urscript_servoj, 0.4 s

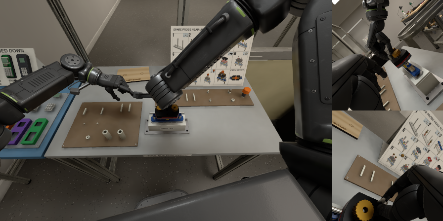R joints 131 14 -136 129 71 -67 139, 444 -96 137, 4 0 -100, 89 -46 3, 0, tips 13 31 103, 13 49 105, 6 37 54, -8 33 49, -17 32 45. L joints 78 34 -85 71 144 -74 -87, 517 62 133, -15 -40 -90, 32 84 -43, 46, tips 12 1 103, 13 -79 103, 5 -36 62, -8 -33 55, -18 -32 50. Torso joints 739. Base. Head -13 53. Camera 125 -16 535, 58 -14 -80, -23 -97 0
servoj([2.2946, 0.2520, -2.3790, 2.2488, 1.2432, -1.1636, 2.4325]) # right
rq_move(255) # right
set_thumb([0.013, 0.031, 0.103]) # right
set_index([0.013, 0.049, 0.105]) # right
set_middle([0.006, 0.037, 0.054]) # right
set_ring([-0.008, 0.033, 0.049]) # right
set_little([-0.017, 0.032, 0.045]) # right
servoj([1.3609, 0.5972, -1.4763, 1.2390, 2.5064, -1.2882, -1.5146]) # left
rq_move(110) # left
set_thumb([0.012, 0.001, 0.103]) # left
set_index([0.013, -0.079, 0.103]) # left
set_middle([0.005, -0.036, 0.062]) # left
set_ring([-0.008, -0.033, 0.055]) # left
set_little([-0.018, -0.032, 0.050]) # left
set_torso([0.739])
set_base([0.000, 0.000, 0.0000])
set_head([-0.2284, 0.9311])

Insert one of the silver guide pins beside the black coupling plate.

servoj([2.2283, 0.4234, -2.3665, 2.3164, 0.9918, -1.0986, 2.1841]) # right
set_thumb([0.016, 0.051, 0.095]) # right
set_index([0.017, 0.029, 0.096]) # right
set_middle([0.005, 0.037, 0.054]) # right
set_ring([-0.008, 0.034, 0.048]) # right
set_little([-0.016, 0.032, 0.045]) # right
servoj([1.3621, 0.5970, -1.4761, 1.2382, 2.5068, -1.2893, -1.5139]) # left
rq_move(111) # left
set_thumb([0.012, 0.001, 0.102]) # left
set_ring([-0.008, -0.033, 0.054]) # left
set_base([0.000, 0.000, -0.0001])
set_head([-0.2273, 0.9299])
